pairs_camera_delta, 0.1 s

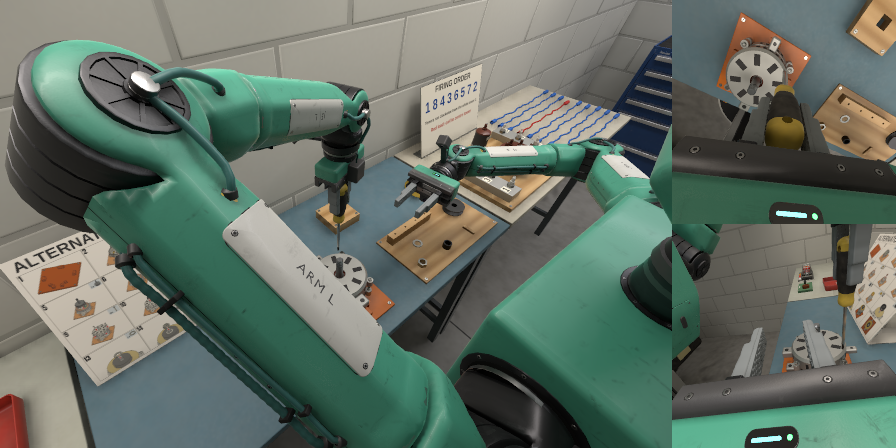R 162 -39 691, -67 56 -48, -74 -48 47, 42. L 8 -45 664, -1 71 70, 52 -60 61, 31. Base. Camera 700, 1 -70 -71

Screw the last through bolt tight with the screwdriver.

R: position x=+0 y=+0 z=+0 rotation rx=+0.0 ry=+0.0 rz=+0.1 | L: position x=+8 y=-2 z=+7 rotation rx=+0.5 ry=-20.0 rz=-19.7 grip=-31 | base forward=+0 left=+0 turn_left=+0.0
